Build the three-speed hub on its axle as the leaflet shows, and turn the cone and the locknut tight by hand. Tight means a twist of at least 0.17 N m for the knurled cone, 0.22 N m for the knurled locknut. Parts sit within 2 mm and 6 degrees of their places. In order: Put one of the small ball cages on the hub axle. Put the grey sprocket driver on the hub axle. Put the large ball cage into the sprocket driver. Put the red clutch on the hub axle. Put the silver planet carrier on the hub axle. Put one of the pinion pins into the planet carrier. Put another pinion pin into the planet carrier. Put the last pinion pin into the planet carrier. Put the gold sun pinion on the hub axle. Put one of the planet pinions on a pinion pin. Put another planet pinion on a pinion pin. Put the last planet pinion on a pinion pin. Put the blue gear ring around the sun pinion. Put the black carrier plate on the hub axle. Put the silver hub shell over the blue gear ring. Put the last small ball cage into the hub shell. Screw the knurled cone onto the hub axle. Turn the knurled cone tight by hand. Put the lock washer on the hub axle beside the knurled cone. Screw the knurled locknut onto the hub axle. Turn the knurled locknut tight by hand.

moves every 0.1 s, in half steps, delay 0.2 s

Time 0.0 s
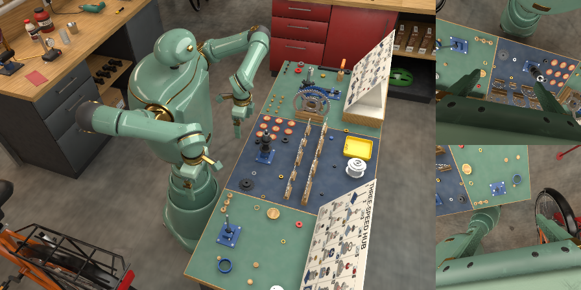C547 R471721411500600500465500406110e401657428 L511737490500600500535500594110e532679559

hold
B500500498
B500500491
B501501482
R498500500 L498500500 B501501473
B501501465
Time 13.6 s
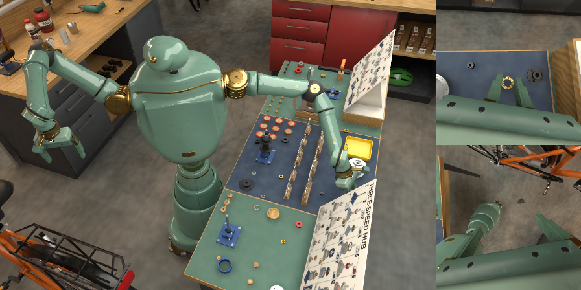C547 R350721446500600500401500487110e332657516 L625812452540587470439500420025e584722525

L437426485
L431422482
L429422480
L429424480
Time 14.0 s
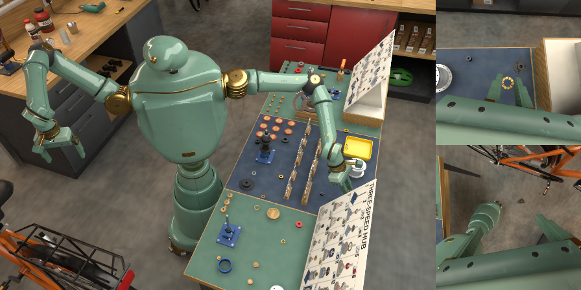C547 R350721446500600500401500487110e332657516 L613797449540586469439500421025e584717531

L420436479
L412450478
L404468474
L398486473
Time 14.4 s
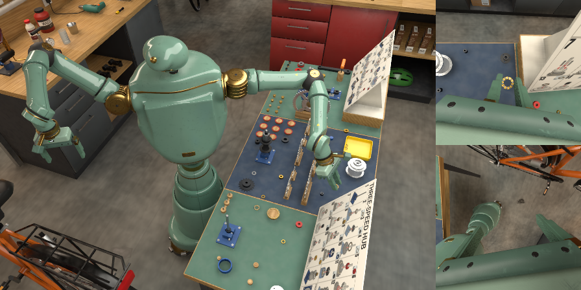C547 R350721446500600500401500487110e332657516 L596781445540586469439500420025e584716530

L396496473e495502437
L396500473e492500431
L394500473e487502423
L396502475
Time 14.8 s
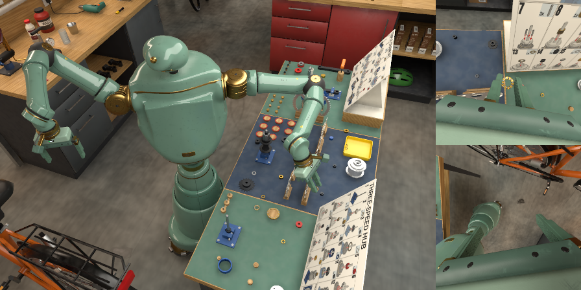C547 R350721446500600500401500487110e332657516 L574778439540586470439500420025e583717517

L398498473
L398498473
L398500473
L396500473
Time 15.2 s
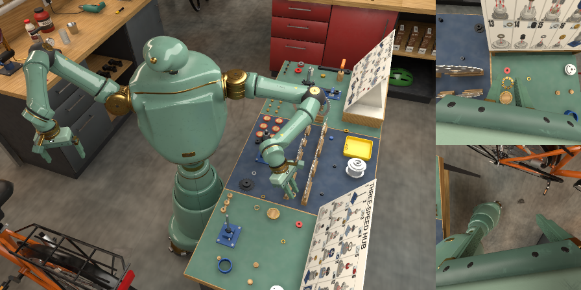C547 R350721446500600500401500487110e333657516 L550778433540587470439500420025e577718498

L396498473
L396498473
L396498473
L398498473
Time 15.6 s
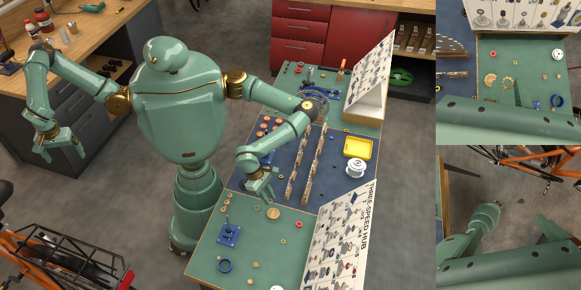C547 R350721446500600500401500487110e333657516 L527778427540587470440500420025e564717478

L400498473
L404498476
L417498481
L437500487
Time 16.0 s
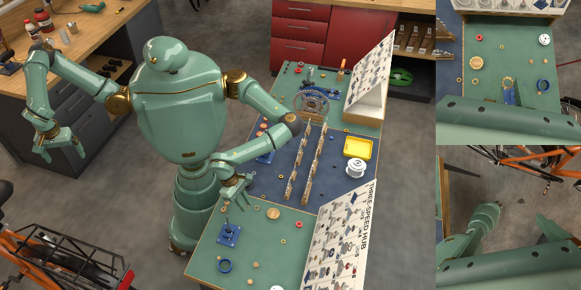C547 R350721446500600500401500487110e333657516 L504778421540587470440501420025e546715463

L461510491
L480520494
L492514499
L498504502
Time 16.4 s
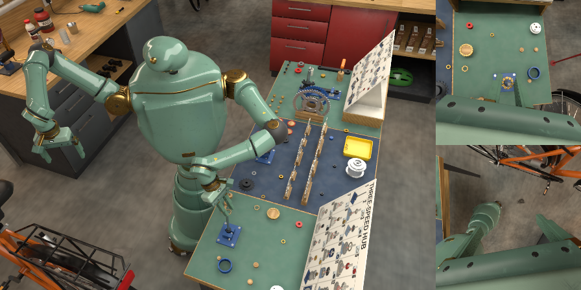C547 R350721446500600500401500487110e333657516 L492780418540587470440500420025e536717459

hold
hold
hold
hold
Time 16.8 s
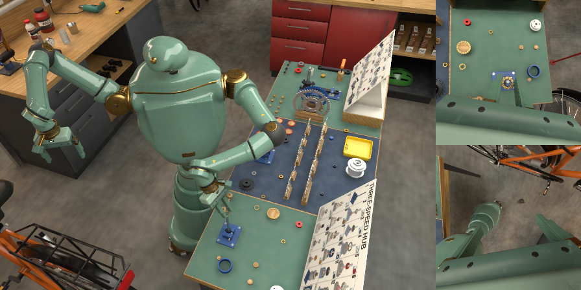C547 R350721446500600500401500487110e333657516 L491781418540587470439500420025e536717459

hold
L502498502
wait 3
L500510498
L500522496
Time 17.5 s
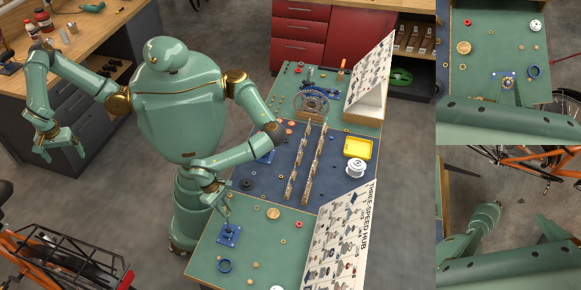C547 R350721446500600500401500487110e333657516 L492781418540587470439500420025e536717459

L500538496
L500552498
L500568500
L498582502
